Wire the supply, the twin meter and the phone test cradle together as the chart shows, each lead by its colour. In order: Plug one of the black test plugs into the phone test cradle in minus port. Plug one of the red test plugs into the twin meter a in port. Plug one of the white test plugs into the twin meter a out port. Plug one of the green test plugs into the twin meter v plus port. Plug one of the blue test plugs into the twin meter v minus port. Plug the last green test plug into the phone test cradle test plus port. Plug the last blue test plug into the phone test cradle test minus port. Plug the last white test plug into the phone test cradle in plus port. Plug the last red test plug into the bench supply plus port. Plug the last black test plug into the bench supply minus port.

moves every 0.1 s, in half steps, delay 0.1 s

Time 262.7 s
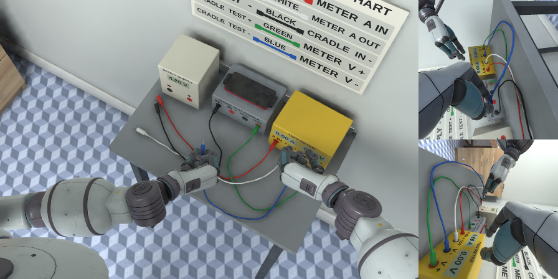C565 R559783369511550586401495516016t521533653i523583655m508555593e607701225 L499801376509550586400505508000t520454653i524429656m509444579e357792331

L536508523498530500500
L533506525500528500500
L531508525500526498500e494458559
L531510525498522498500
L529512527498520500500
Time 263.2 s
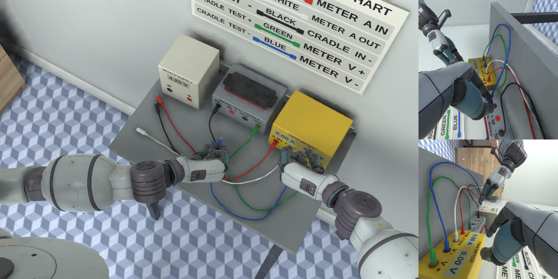C565 R559783369511550586401495516016t521533653i523583655m508555593e607702225 L509803382529550582405505531000t520454653i524430656m509444579e356782346

L527514529498520500500
L525516532498518500500
L523514532498516500500
L521514532500516500500
L519512530500514498500
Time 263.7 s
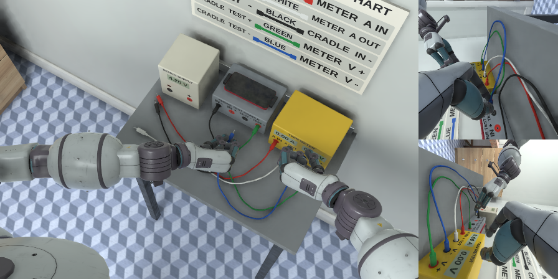C565 R559783370511550586401495516016t521533653i523583655m508555593e607701225 L516807389541550576411504545000t520454653i524430656m509444579e358773357

L517510528498508498500
L517510526498504498500t503489497i502511497
L517508528498504498500t502492498i501507498
L515510527t502494498i501506498m500501501
L508506517t502493498i501507497
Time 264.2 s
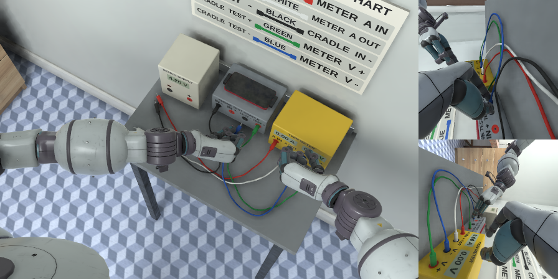C565 R559783369511550586401495516016t521533653i523583655m508555593e607701225 L521809397545550574413506549000t520455653i524429656m509444579e362769362

Li501507498m500501502
hold
L500498500
hold
hold
hold
